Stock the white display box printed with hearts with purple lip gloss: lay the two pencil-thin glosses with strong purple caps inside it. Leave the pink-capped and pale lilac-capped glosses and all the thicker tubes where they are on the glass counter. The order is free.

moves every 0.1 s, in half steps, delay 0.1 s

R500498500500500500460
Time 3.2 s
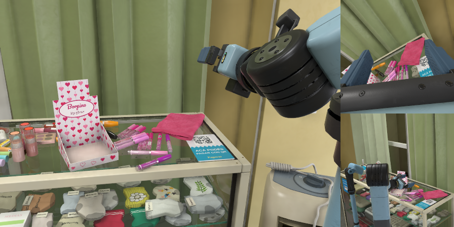C520 R530523390485511598593536510094e619457283

R496502501499500497460
R490510505495500496460
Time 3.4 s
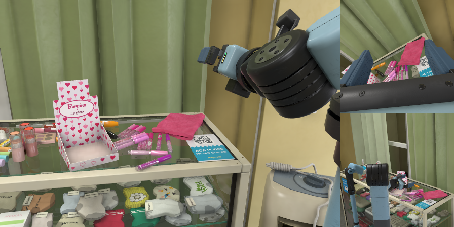C520 R530523390485512598593536510092e619457283

R481522513488500492460
R473534519483500488460
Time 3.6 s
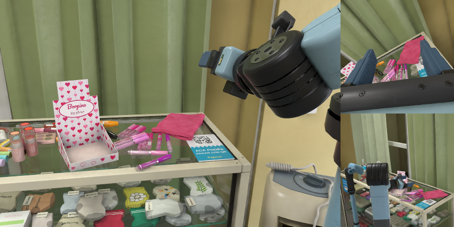C520 R528525391485514598593535509074e618457284

R465546524476500484460
R459558529472500482460
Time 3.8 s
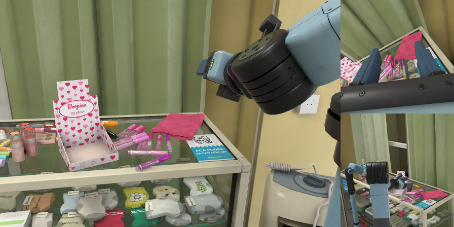C520 R525530393486522597595530506056e614457286

R457564534468498481500
R457566534469496479500
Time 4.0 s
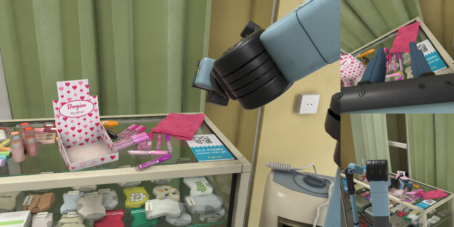C520 R521536397488533594597524503038e608457289

R458564533468496481500
R460566533466494481500
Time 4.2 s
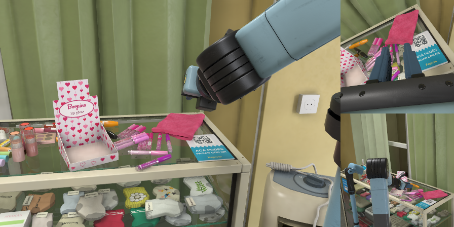C520 R516544401490545589598517502021e600457293

R463566536466494483500
R464566539468492483500
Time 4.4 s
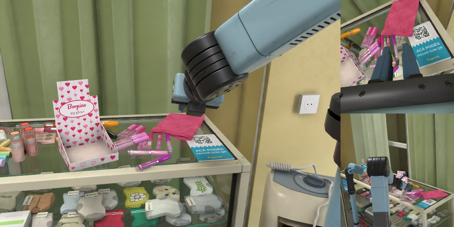C520 R512551405492556582599511503021e593457297

R469562536469492486500
R477554531473494487500
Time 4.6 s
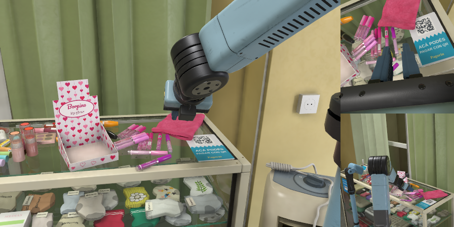C520 R509559409493566575600505504021e585459302

R486540523480494491500
R493526516485496493500
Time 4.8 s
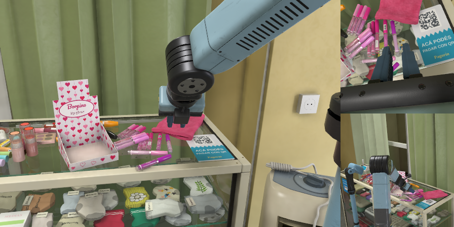C520 R507564412495573568600502506021e580461308

R497512510492498498500
R499504504496498499500
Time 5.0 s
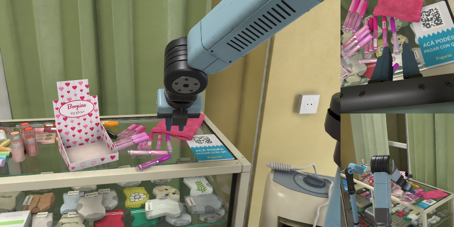C520 R506567413496576565600500507021e577462311

hold
hold
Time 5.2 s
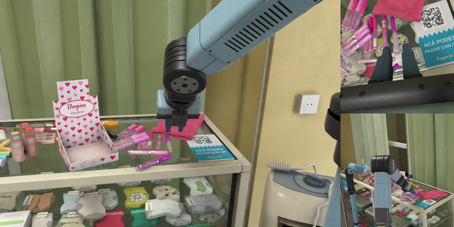C520 R506567414495577564600500508021e577462312

hold
hold
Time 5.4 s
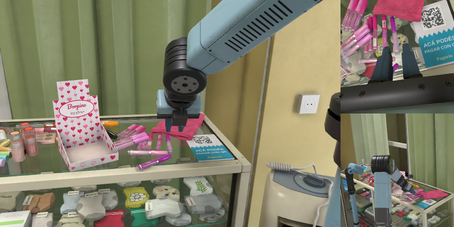C520 R506567414495577564600500508021e577462312

hold
R500494500
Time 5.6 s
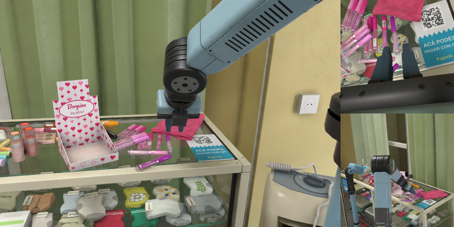C520 R506567414495577564600500508021e577462312

hold
hold
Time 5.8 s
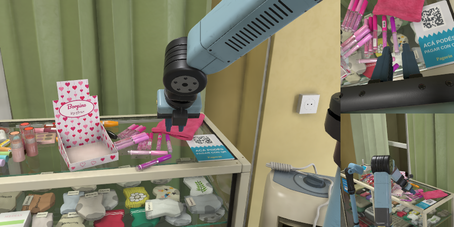C520 R506567414495577564600500508021e577462312

hold
R499504504e488502498
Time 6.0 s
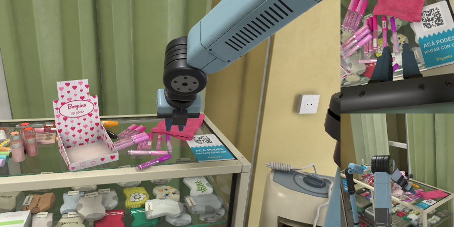C520 R506567414495577564600500508021e577462311

R498514514
R492528525
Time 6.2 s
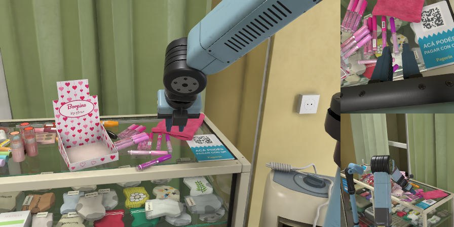C520 R506568415495577564600500508021e576462311

R492540537
R490548543
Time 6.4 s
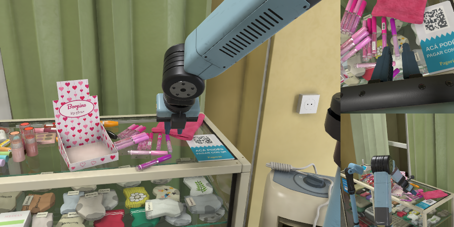C520 R505572418495577564600500508021e573463313

R494548544
R495540536
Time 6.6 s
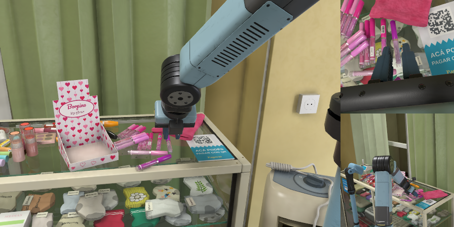C520 R504577423495577564600500508021e569466318

R496530526
R497518516
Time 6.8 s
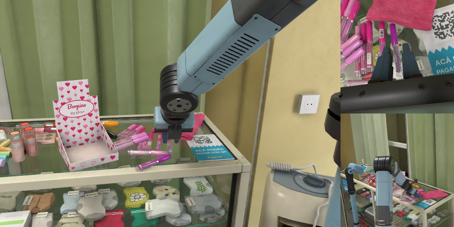C520 R504582426495577564600500508021e565468321

R499510510
hold
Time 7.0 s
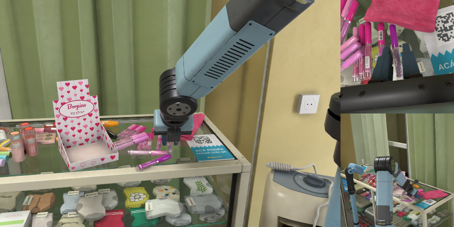C520 R504584428495577564600500508021e563469323

R499498502
hold
